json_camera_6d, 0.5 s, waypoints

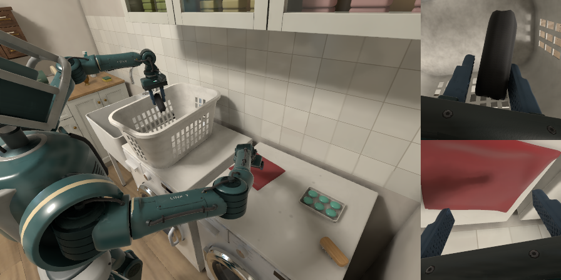R 184 115 977, 26 34 90, -92 -18 34, 97. L -255 -195 1040, 9 81 58, -86 35 -37, 40. Camera 1614, -7 -81 -58
{"right": {"position": [0.184, 0.115, 0.977], "rotation": [-0.278, 0.924, -0.263, -0.924, -0.182, 0.337], "gripper": 0.097}, "left": {"position": [-0.255, -0.195, 1.040], "rotation": [0.503, 0.464, -0.729, -0.860, 0.354, -0.368], "gripper": 0.040}}

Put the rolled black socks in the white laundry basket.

{"right": {"position": [0.191, 0.114, 0.984], "rotation": [-0.294, 0.925, -0.240, -0.912, -0.196, 0.360], "gripper": 0.097}, "left": {"position": [-0.254, -0.146, 1.087], "rotation": [0.508, 0.474, -0.719, -0.858, 0.356, -0.371], "gripper": 0.028}}
